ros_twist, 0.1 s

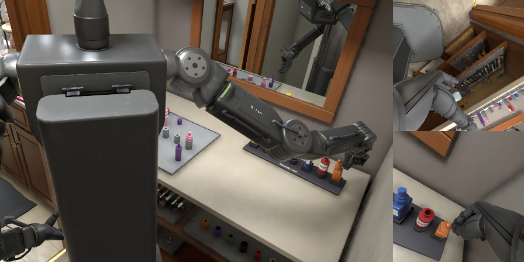R 61 -807 922, 4 9 -100, 44 -90 -6, 0, tips 13 40 103, 20 44 106, 4 39 104, -9 34 51, -18 33 46. L 146 114 816, 64 -73 22, -5 25 97, 81, tips 13 10 103, 18 -89 104, 3 -90 105, -11 -90 102, -24 -88 86. Base. Camera -620 -2 1621, 78 -28 -56, -28 -96 8

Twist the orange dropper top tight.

right_twist: {linear: {x: 0.000, y: 0.000, z: 0.000}, angular: {x: 0.01, y: -0.01, z: -0.02}}
right_gripper: {position: 0.000}
right_thumb: {thumb_x: 0.000, thumb_y: 0.000, thumb_z: 0.000}
right_index: {index_x: 0.000, index_y: 0.000, index_z: 0.000}
right_middle: {middle_x: 0.000, middle_y: 0.000, middle_z: 0.000}
right_ring: {ring_x: 0.000, ring_y: 0.000, ring_z: 0.000}
right_little: {little_x: 0.000, little_y: 0.000, little_z: 0.000}
left_twist: {linear: {x: 0.000, y: 0.000, z: 0.000}, angular: {x: 0.00, y: 0.00, z: 0.00}}
left_gripper: {position: 0.081}
left_thumb: {thumb_x: 0.000, thumb_y: 0.000, thumb_z: 0.000}
left_index: {index_x: 0.000, index_y: 0.000, index_z: 0.000}
left_middle: {middle_x: 0.000, middle_y: 0.000, middle_z: 0.000}
left_ring: {ring_x: 0.000, ring_y: 0.000, ring_z: 0.000}
left_little: {little_x: 0.000, little_y: 0.000, little_z: 0.000}
cmd_vel: {linear: {x: 0.000, y: 0.000}, angular: {z: 0.00}}
